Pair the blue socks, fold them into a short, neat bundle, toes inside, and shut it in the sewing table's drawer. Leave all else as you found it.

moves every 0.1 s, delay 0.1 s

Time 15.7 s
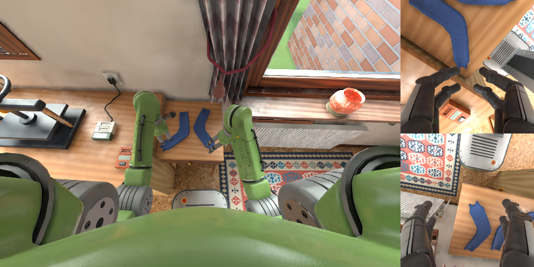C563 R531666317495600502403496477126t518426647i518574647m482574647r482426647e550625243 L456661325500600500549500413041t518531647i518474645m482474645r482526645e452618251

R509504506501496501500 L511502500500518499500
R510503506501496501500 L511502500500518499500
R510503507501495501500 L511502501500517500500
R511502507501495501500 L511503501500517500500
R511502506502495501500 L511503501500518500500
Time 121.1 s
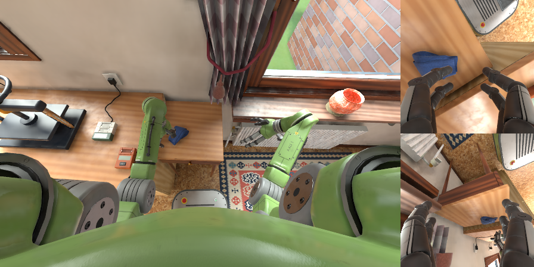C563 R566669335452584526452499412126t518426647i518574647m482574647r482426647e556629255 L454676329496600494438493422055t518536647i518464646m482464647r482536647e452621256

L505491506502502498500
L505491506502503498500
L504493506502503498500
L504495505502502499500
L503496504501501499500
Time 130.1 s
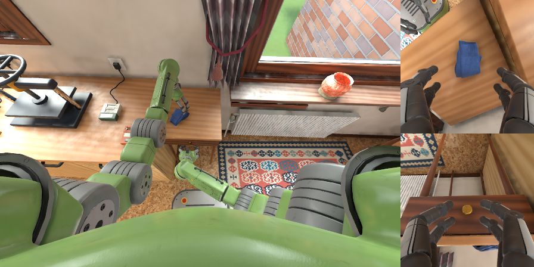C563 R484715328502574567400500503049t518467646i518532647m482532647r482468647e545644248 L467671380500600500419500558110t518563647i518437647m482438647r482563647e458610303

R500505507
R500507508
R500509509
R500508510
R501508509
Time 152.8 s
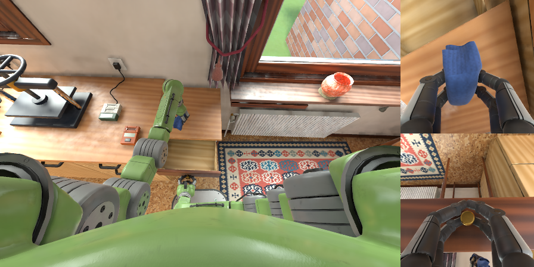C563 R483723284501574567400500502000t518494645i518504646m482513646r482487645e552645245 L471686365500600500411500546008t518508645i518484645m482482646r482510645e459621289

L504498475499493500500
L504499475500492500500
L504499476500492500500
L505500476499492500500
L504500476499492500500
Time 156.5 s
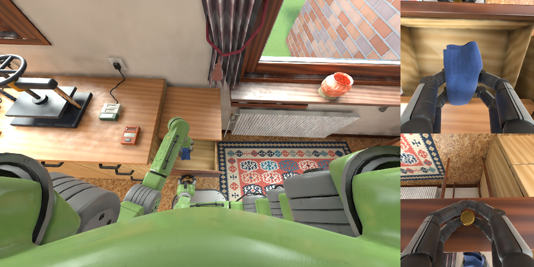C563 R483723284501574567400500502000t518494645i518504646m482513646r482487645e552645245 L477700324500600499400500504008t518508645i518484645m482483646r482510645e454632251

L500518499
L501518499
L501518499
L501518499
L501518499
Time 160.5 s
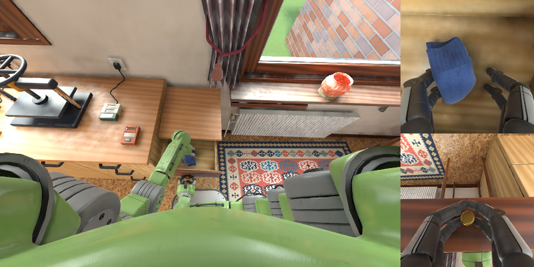C563 R482723285501574567400500502000t518494645i518504646m482513646r482488645e552645246 L478727324501600500400501503071t518542647i518455646m482457646r482542647e455638255

Li500505501
Li500505501
hold
L499502498
L499500498i500504500
L499498498m500501501
L499496498m500500501
L500495499i500501500m500499500
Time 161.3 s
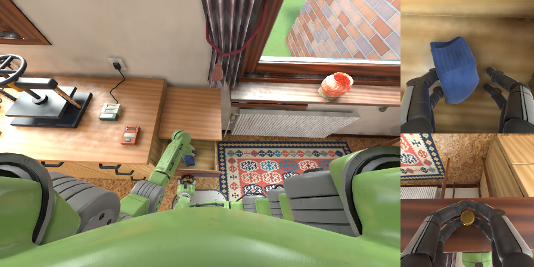C563 R483723284501574567400500502000t518494645i518504646m482513646r482487645e552645245 L477727324500600499400500503065t518542647i518461647m482461647r482541647e455637255

Li500498500m500498500
Li500497500
hold
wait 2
L501499499t500504500i500495500m500495500r500504500
L502499499t500509500i500490500m500490500r500510500
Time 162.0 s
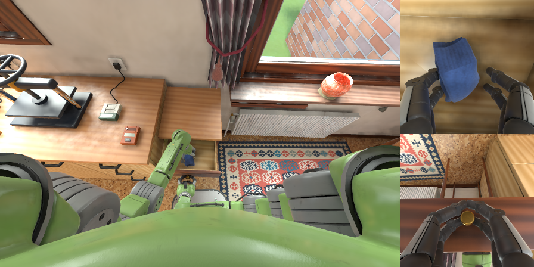C563 R483723284501574567400500502000t518494645i518504646m482513646r482487645e552645245 L477726324500600499400500503067t518542647i518459647m482459647r482541647e455637255

L503499499t500514500i500485500m500485500r500515500
L504499499t500516500i500483500m500483500r500517500
L504498499t500516500i500482500m500482500r500518500
L505498499t500517499i500482499m500482499r500518499
L505498499t500511500
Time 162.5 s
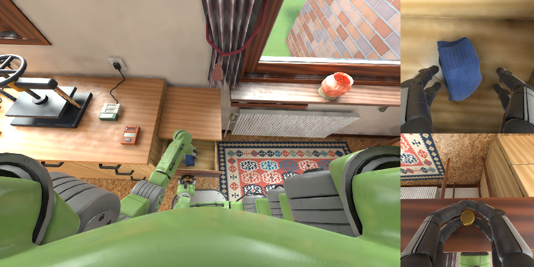C563 R483723284501574567400500502000t518494645i518504646m482513646r482487645e552645245 L479725324500600499400500503114t518565647i518435647m482435647r482565647e455637255

L504499499t500506500r500506500
Lt500502500
L502499499
hold
hold
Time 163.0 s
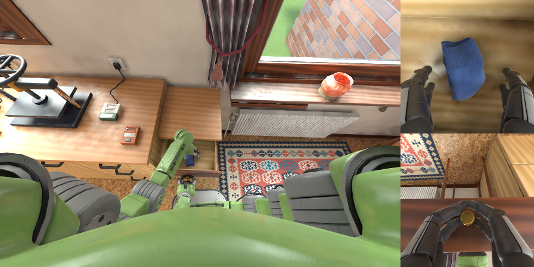C563 R483723284501574567400500502000t518494645i518504646m482513646r482487645e552645245 L481725324500600499400500503126t518574646i518426646m482426646r482574647e456637255

hold
L500495500
L500490500
L500485499
L501480499
L501474499
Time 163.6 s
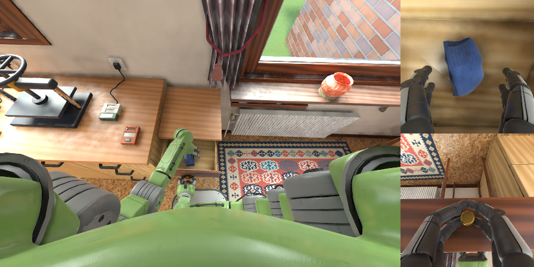C563 R483723284501574567400500502000t518494645i518504646m482513646r482487645e552645245 L480720324500600500400500503126t518574647i518426646m482426646r482574647e455636254

L499469499
L499468499
L499469499
L496469500
L494468500
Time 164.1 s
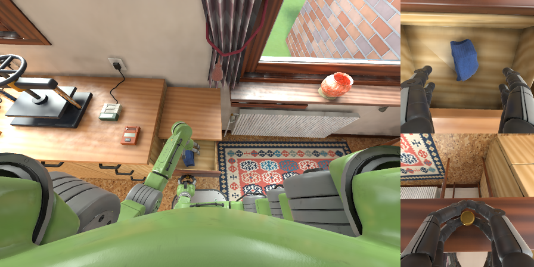C563 R483723284501574567400500502000t518494645i518504646m482513646r482487645e552645245 L480703324500600500400500503126t518574647i518426646m482426646r482574647e454632251

L492469500
L489471501
L486472502
L484473502
L482474501
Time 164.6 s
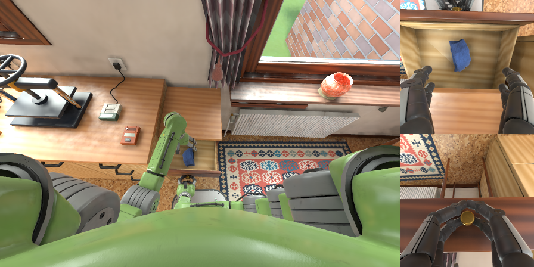C563 R483723284501574567400500502000t518494645i518504646m482513646r482487645e552645245 L474689325500600500400500503126t518574647i518426646m482426646r482574647e453629250

L481475501
L479477501
L478480501
L480484501
L482487500
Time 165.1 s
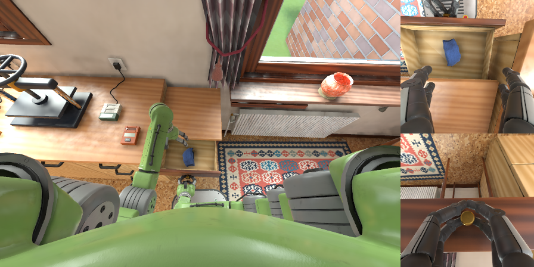C563 R483723284501574567400500502000t518494645i518504646m482513646r482487645e552645245 L463676326500600500400500504126t518574647i518426646m482426646r482574647e452625250

L486491500
L491494501
L496496500
hold
hold
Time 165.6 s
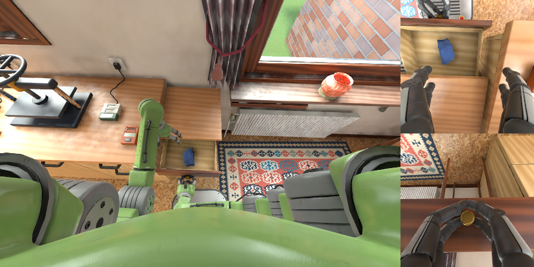C563 R483723284501574567400500502000t518494645i518504646m482513646r482487645e552645245 L456671326500600499400500503126t518574647i518426646m482426646r482574647e452623251

hold
R502499500
R502499502
R502499504r500526486
R502499506 L501500500
R502499509
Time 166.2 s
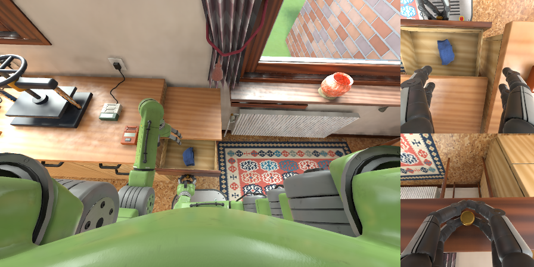C563 R483723286501575567400500502000t518494645i518504646m482513645r482487645e552645246 L456671326500600500400500503126t518574647i518426646m482426646r482574647e452623251

R503500511
R503500512
R503499513
R503499515
R502499516
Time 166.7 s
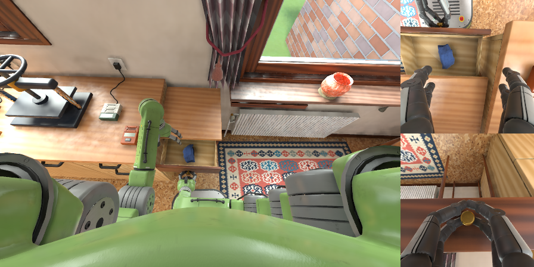C563 R483723292501575567400500502000t518494645i518504646m482513645r482488645e552645245 L456671326500600499400500503126t518574647i518426646m482426646r482574647e452623251

R502499517
R502499517
R502500517
R502499517
R502499517
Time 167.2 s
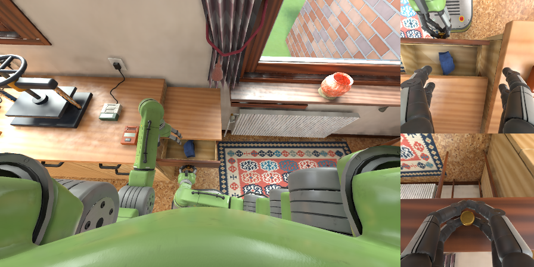C563 R483723301501575567400500502000t518494645i518504646m482513645r482488645e551645245 L456671326500600499400500503126t518574647i518426646m482426646r482574647e452623251

R502499517
R502499517
R502499517
R502499517
R501499517
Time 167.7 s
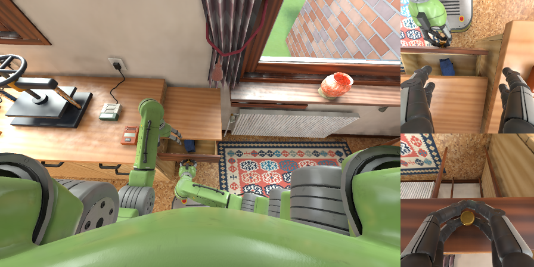C563 R484723310501575567400500502000t518494645i518504646m482513645r482488645e549645246 L456671326500600499400500503126t518574647i518426646m482426646r482574647e452623251

R501499517
R501499517
R501499517
R501499517
R501499517
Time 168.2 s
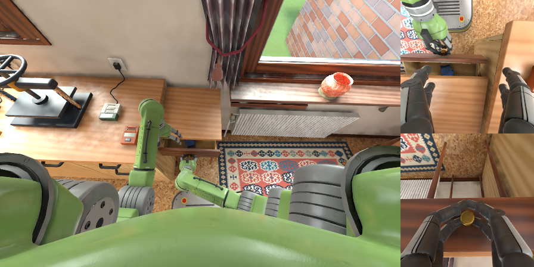C563 R484723319502574567400500502000t518494645i518504646m482513645r482487645e546645247 L456671326500600499400500503126t518574647i518426646m482426646r482574647e452623251

R501499517
R501499517
R501499517
R501499517
R501499517
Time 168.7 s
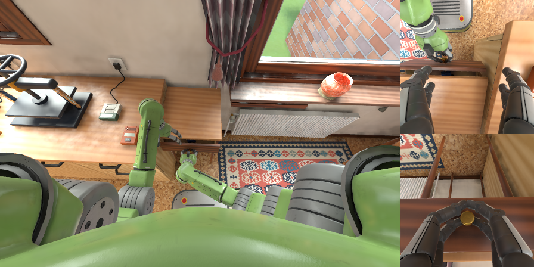C563 R484723327502574567400500502000t518494645i518504646m482512645r482487645e544645249 L456671326500600499400500503126t518574647i518426646m482426646r482574647e452623251

R501499516
R501499514
R501499512
R501499511
R500499510
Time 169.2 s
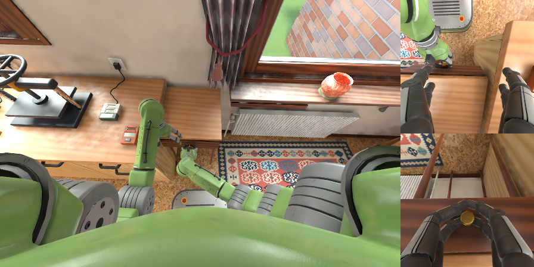C563 R484723334502574567400500502000t518494645i518504646m482513645r482487645e541644252 L456671326500600499400500503126t518574647i518426646m482426646r482574647e452623251

R500499508
R500499506m500473485
R500499505
hold
R500499502
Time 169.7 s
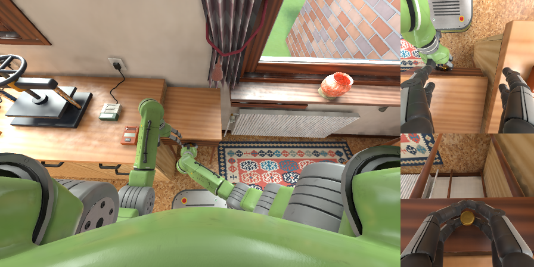C563 R484723337502574567400500502000t518494645i518504646m482512645r482487645e539644253 L456671326500600499400500503126t518574647i518426646m482426646r482574647e452623251

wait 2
Rt500515491i500476484m500476487r500522488
Rt500499498i500496495m500493496r500507496
Rt500480501i500520501m500513501r500487501
Rt500474502i500529502m500520502r500480502
Ri500526503m500523502r500478503
R500499500m500520501r500480502
Rm500513500r500485501
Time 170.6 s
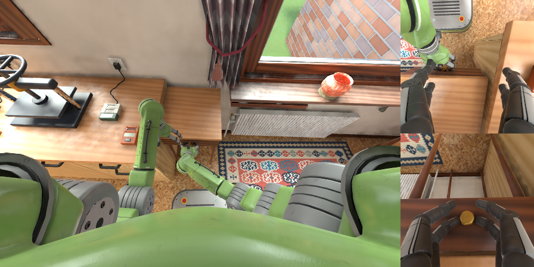C563 R484723337502574567400500503041t518470647i518527647m482528646r482474645e539644253 L456671326500600499400500503126t518574647i518426646m482426646r482574647e452623251

Rm500501500r500488501
Rm500496500
R501500500m500494500r500494501
R501500499r500496501
R501500498r500498501
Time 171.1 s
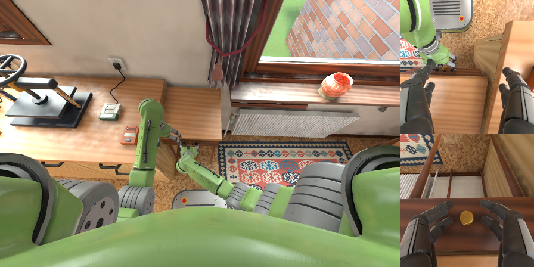C563 R484723337502574567400500503049t518467647i518532647m482534646r482461646e539644253 L456672326500600499400500503126t518574647i518426646m482426646r482574647e452623251

Rr500500501
Rr500505500
Rr500507500
Rr500506499
R500499499
